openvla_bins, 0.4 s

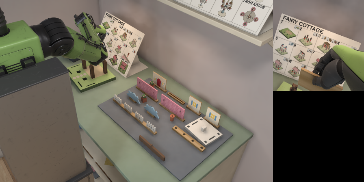R -233 -310 1623, -14 58 80, 82 -39 42, 1, tips 15 38 125, 24 55 125, 6 54 125, -10 43 56. Base. Camera 1859, 1 -77 -64

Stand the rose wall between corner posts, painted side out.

129 136 134 127 126 128 0 128 128 128 128 128 128 128 128 128 128 128 128 128 128 128
